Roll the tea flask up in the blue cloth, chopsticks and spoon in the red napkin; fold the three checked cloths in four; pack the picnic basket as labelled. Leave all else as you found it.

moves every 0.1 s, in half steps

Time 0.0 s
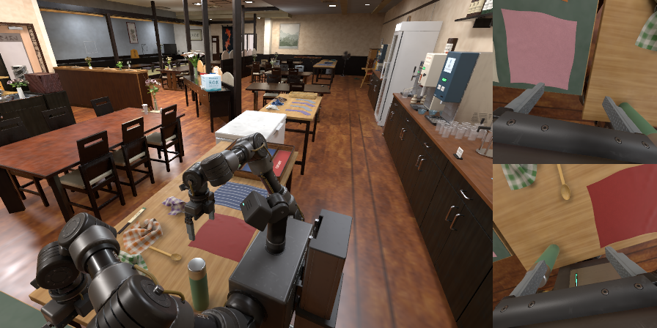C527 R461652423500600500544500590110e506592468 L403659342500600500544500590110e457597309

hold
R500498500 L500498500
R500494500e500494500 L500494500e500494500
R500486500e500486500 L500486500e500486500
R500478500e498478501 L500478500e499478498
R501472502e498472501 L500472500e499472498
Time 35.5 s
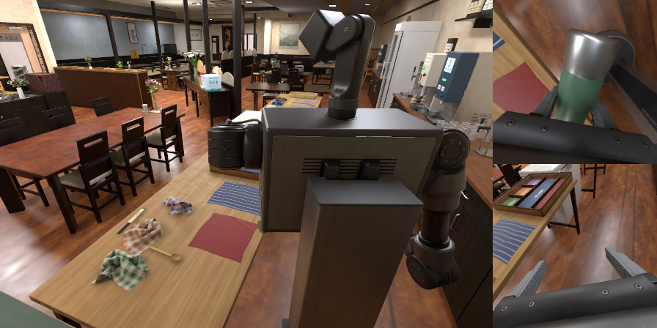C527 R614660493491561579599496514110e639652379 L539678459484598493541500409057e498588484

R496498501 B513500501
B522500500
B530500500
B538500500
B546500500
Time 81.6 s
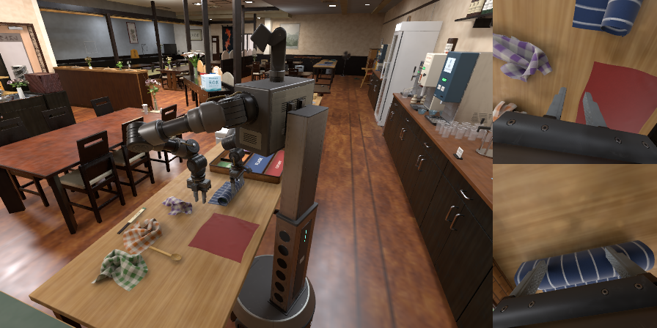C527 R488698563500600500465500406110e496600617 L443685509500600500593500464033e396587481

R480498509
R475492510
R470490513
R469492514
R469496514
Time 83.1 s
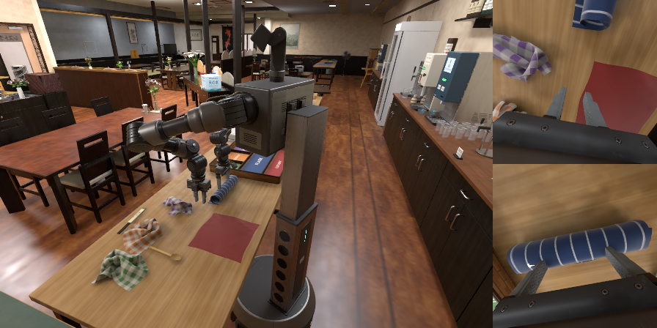C527 R467695571500600500465500406110e493594616 L443685509500600500593500464033e396587481

R491502504
R494500502
R496494501
R497488499
R504482499
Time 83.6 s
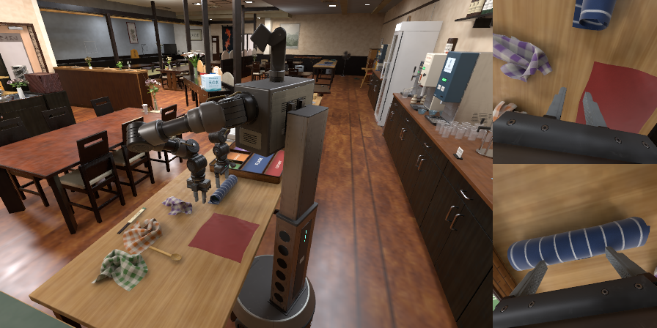C527 R465694571500600500465500406110e492593616 L443685509500600500593500464033e396587481

R515484494e496486505
R527490489
R536496485
R540500485
R539502483
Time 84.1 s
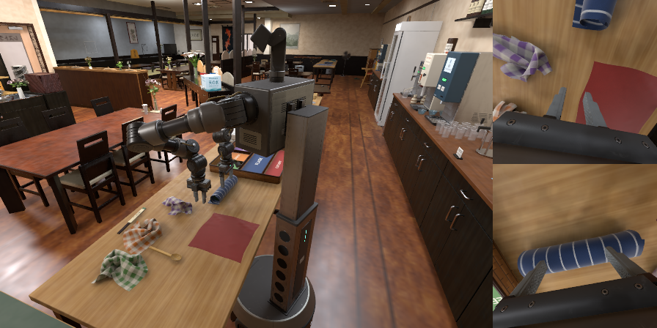C527 R473692568500600500465499406110e493592618 L443685509500600500593500464033e396587481

R531502486
R522502493
hold
hold
R500500500
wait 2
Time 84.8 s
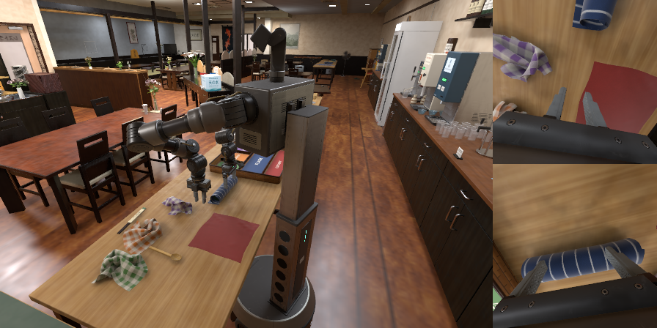C527 R477692567500600500465500406110e493593618 L443685509500600500593500464033e396587481

R502504499
R502510499
R503516501
R503518501
R501518502
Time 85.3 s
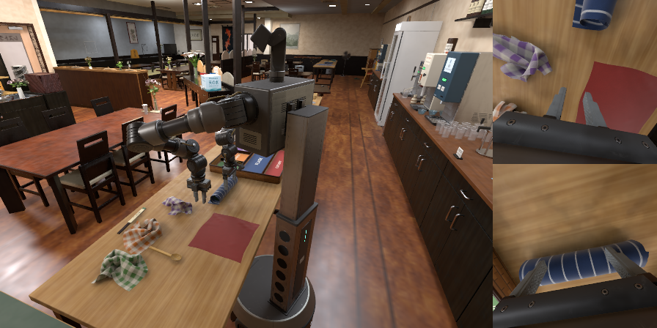C527 R477695567500600500465500406110e494595617 L443685509500600500593500464033e396587481

R497516499
R491510504
R483502507
R475496510
R472492509
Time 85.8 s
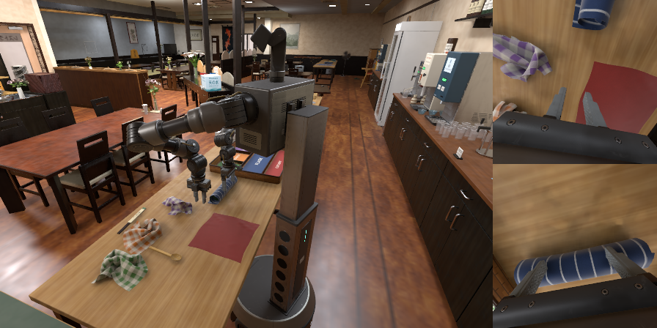C527 R475697568500600500465500406110e494596617 L443685509500600500593500464033e396587481

R471492510
R471494510
R469494511
R469496511
R469498514
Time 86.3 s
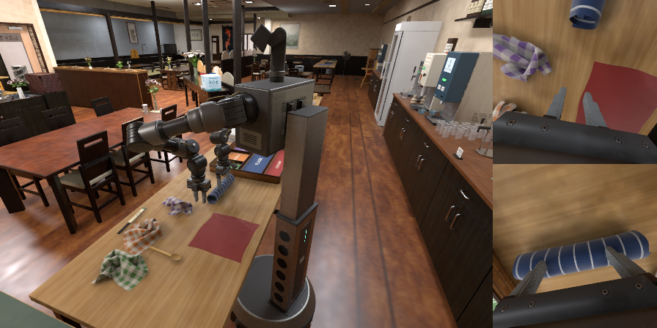C527 R467695571500600500465500406110e492593616 L443685509500600500593500464033e396587481

R471500515
R473500514
R473500511
R473500511
R473498511
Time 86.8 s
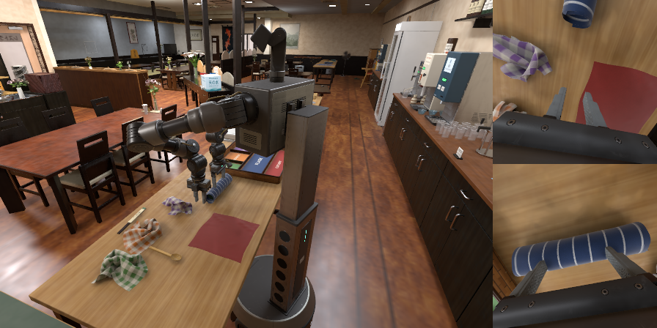C527 R459695574500600500465500406110e491592614 L443685509500600500593500464033e396587481

R478496507
R485494506
R492492503
R497488502
R504480499
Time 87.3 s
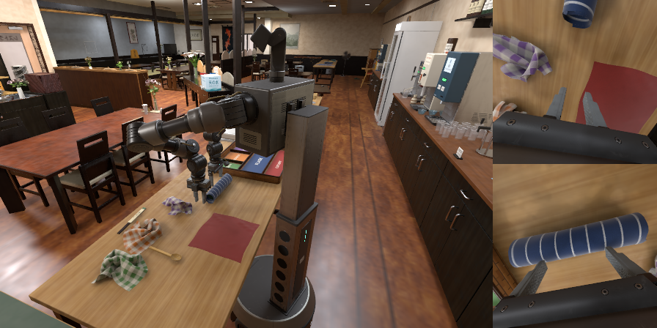C527 R456693575500600500465500406110e490590613 L443685509500600500593500464033e396587481

R516472499
R529466497
R539464497
R538468499e506476523
R528478503
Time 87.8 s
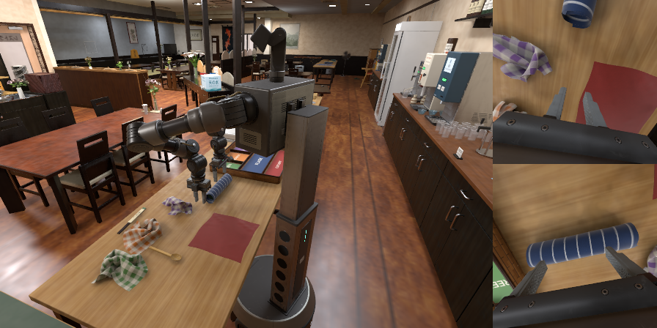C527 R462686575499600500465499406110e491585619 L443685509500600500593500464033e396587481

R516488502
hold
hold
hold
L483500500500500500504
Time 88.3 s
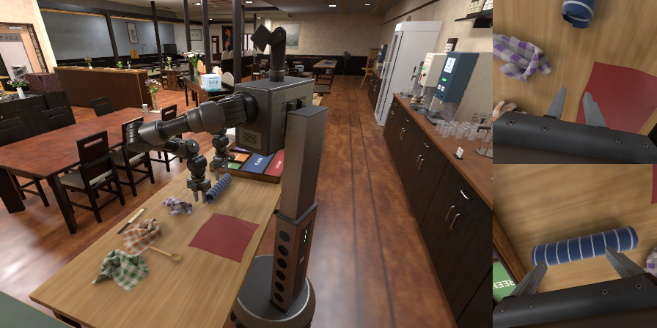C527 R465684575500600500465500406110e492584621 L443685509500600500593500464033e396587481

L464502498
L442502496500498500500
L427502496
L415500495500496500500e494468448
L415500495e494468456
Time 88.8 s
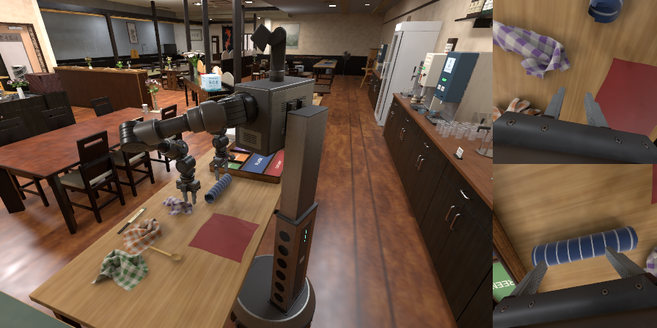C527 R464684575500600500465500406110e492584621 L428686508500600499594500466037e394581469

L415498495
L413498494501498502500
L415496495
L415498495500496500505
L416498497
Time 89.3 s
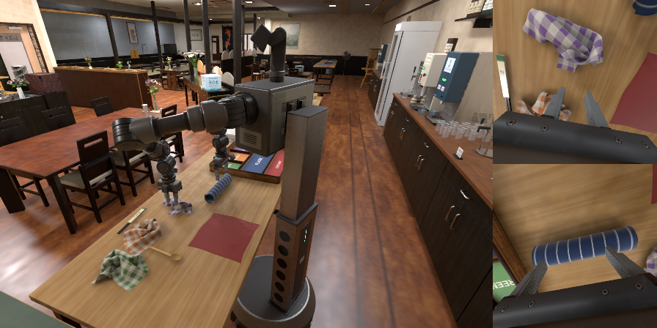C527 R465684575500600500465500406110e492584621 L405685506500600500595500467041e394576461

L417500496
L417502496500498500497
L418504493500496500500e497492507
L413510494
L412514495501498502500
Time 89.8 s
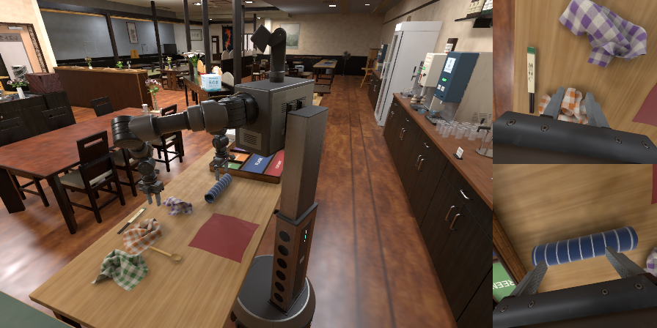C527 R465684575500600500465500406110e492584621 L383686505501600500595499470039e394574461

L413518494499498503500
L413516494499498503503
L415514492
L417514491500496500500
L431510494
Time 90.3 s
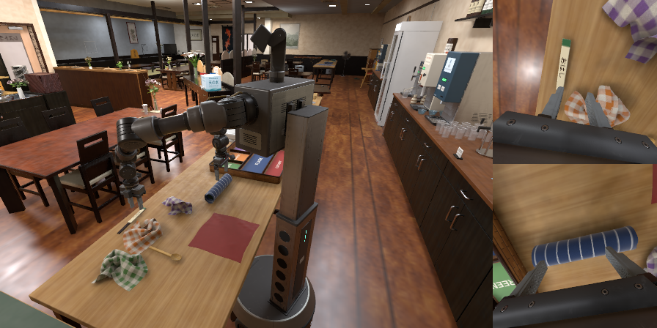C527 R465684575500600500465500406110e492584621 L361690503500600500596500472042e394579470

L449508496
L473504499
R502500499
hold
hold
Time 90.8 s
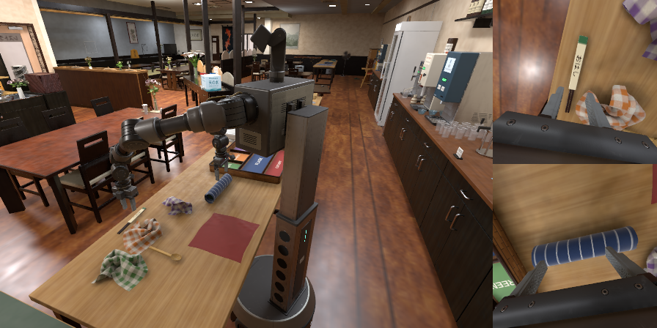C527 R465684575500600500465500406110e492584621 L354692502500600500596500472042e394582475

hold
L497512499500500500503
L497528499
L498546501500498500500
L498556504501498502495
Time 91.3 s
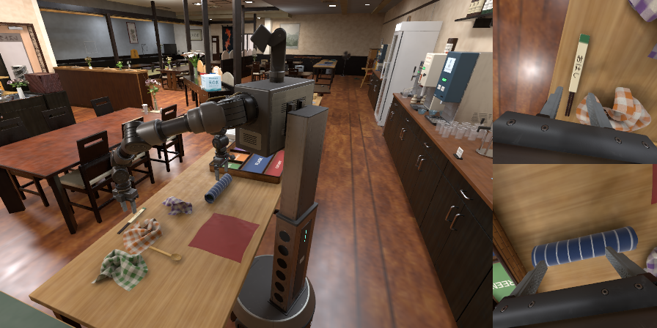C527 R465684575500600500465500406110e492584621 L354697502500600500596500473045e395586478

L498554504
L499542503
L499528503498498501500
L501520502
L500516500500500500500
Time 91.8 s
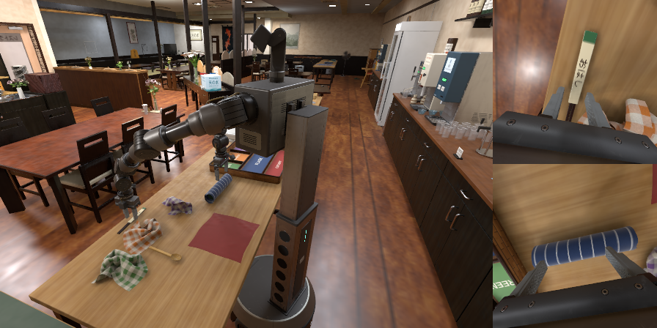C527 R465684575500600500465500406110e492584621 L353707503500600499597500474040e399596485

L502516499500500500491
L500512500
L500508500
hold
hold
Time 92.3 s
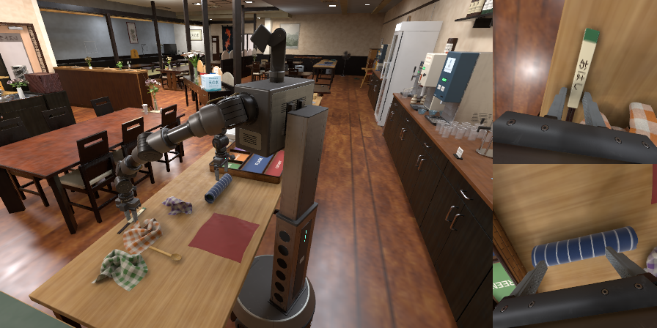C527 R465684575500600500465500406110e492584621 L354710503500600499597500474031e401600487

hold
L500500500500500500491
hold
hold
hold
L500498500500500500495
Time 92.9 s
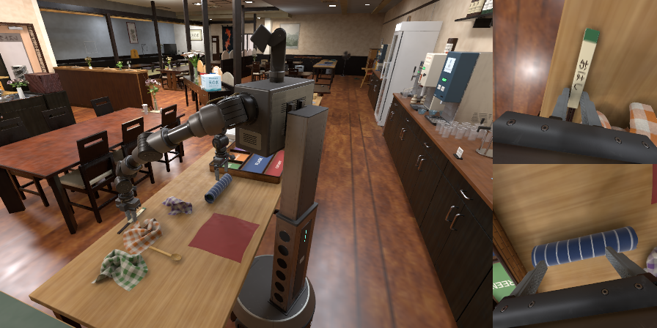C527 R465684575500600500465500406110e492584621 L354710503500600499597500474022e401600487

hold
hold
hold
L502500499500500500490
L502500499500500500490
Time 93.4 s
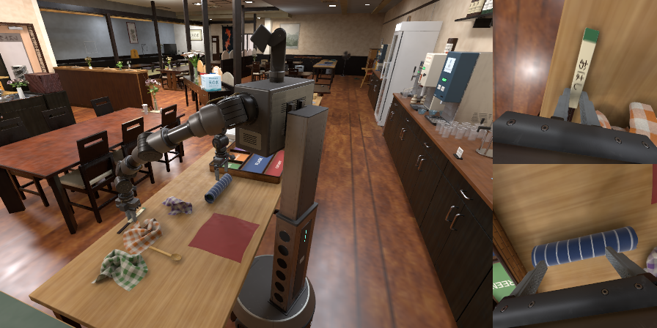C527 R465684575500600500465500406110e492584621 L354710503500600499597500474019e401600487

L500500500500500500490
hold
hold
hold
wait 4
L500492500
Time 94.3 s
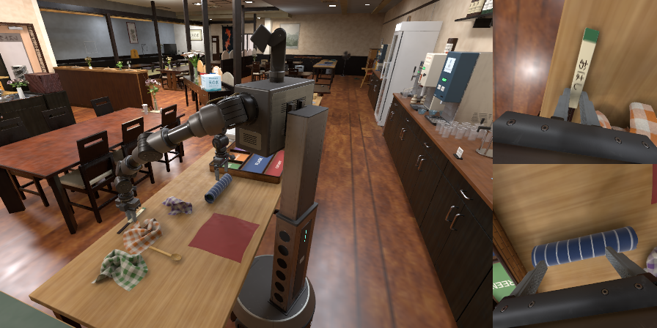C527 R465684575500600500465500406110e492584621 L354710503500600499596500474019e401600487

L500484500
L500474500
L506468501
L517458500e476444458
L538452499e475434442
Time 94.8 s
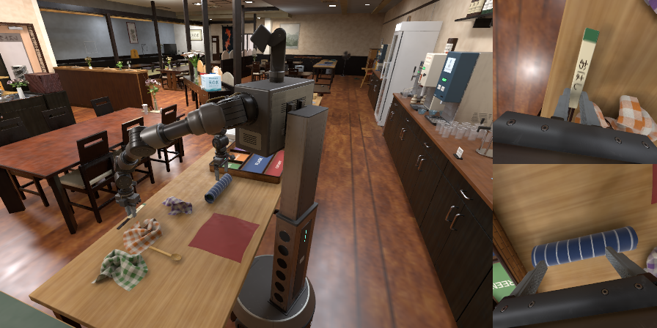C527 R465684575500600500465500406110e492584621 L356702503499600499597500474019e397591481

L557444495e479430427
L573440494
L585448493
L591464491502502499500
L594482489501504497500
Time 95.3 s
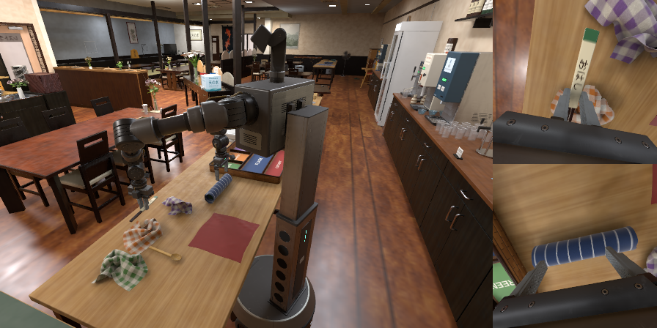C527 R465684575500600500465500406110e492584621 L373690501499600500596501473019e394577462

L596494488499504498500
L596500485499504498500
L598502484e506500474
L598502484500504500500e505502482
L599504486500504500500
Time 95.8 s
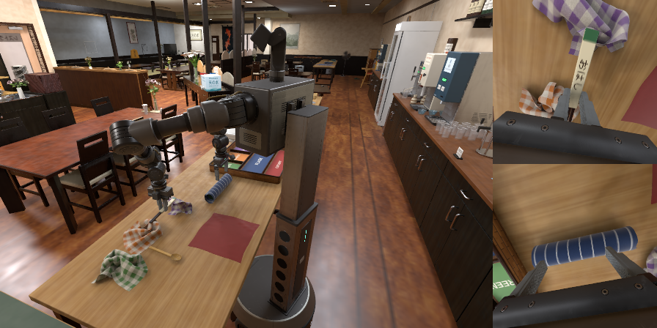C527 R465684575500600500465500406110e492584621 L401690498499600499595501470019e396577454

L599504486
L598502484501504497500
L596506481
L595510476500504500500
L596514471
